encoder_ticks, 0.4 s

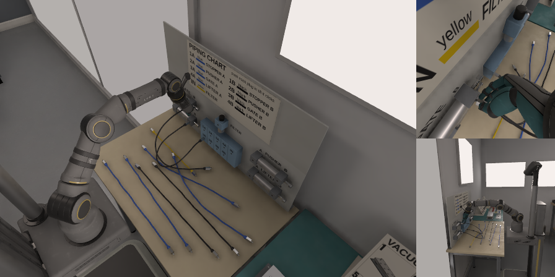R joints -32 48 -39 53 29 67 102, 645 153 200, 36 61 -70, 6 -77 -64, 5, tips 9 34 103, 18 49 105, 2 53 106. Torso joints 569. Base. Camera 107 -616 1058, 43 49 -75, 76 -65 1
1683,2597,1608,2652,2375,2815,3210,5,9,34,103,18,49,105,2,53,106,569,0,0,2048

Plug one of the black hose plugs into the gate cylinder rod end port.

1699,2623,1614,2609,2383,2824,3217,0,17,63,86,17,29,95,4,40,100,569,0,0,2048
